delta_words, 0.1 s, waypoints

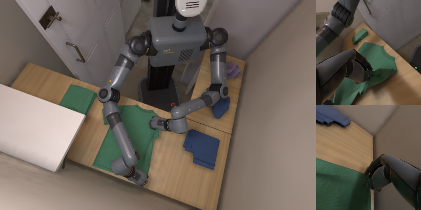R -10 1036 -55, 1 100 -1, 81 -2 -59, 12, tips 17 33 123, 25 61 124, 6 61 124, -14 61 121. L 76 974 223, 0 100 0, 96 0 -29, 0, tips 17 -47 119, 25 -58 124, 6 -58 124, -13 -52 121. Base. Camera 1887, 8 94 33, 100 -8 0

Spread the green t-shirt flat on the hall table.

R right 3 down 1 cw 1 open 6t500497500i501503500m500503500r499503500 L left 10 up 1 away 3 ccw 2 open 1t503481489i498518492m500509496r500500500 B500500500
